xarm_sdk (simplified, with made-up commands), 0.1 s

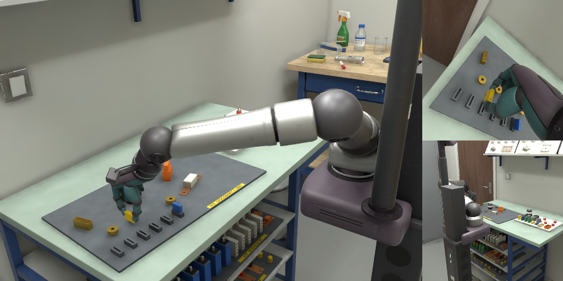R 423 491 87, 0 0 -100, 100 -7 0, 13, tips 15 27 124, 16 66 125, 7 45 62, -10 42 56, -22 41 51. Base. Camera -256 1037 654, 56 -72 -41, -80 -60 -4
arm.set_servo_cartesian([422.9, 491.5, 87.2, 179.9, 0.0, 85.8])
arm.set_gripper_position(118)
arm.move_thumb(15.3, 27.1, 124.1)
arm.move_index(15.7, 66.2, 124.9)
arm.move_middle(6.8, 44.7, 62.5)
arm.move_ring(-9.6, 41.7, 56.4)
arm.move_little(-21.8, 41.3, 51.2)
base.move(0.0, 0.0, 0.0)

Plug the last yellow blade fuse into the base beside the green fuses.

arm.set_servo_cartesian([449.1, 441.4, 113.3, 179.9, 0.0, 86.3])
arm.set_gripper_position(0)
arm.move_thumb(17.2, 39.1, 121.1)
arm.move_index(16.9, 54.2, 121.4)
arm.move_middle(6.8, 44.8, 62.3)
arm.move_ring(-10.2, 42.8, 55.8)
arm.move_little(-21.3, 41.0, 51.6)
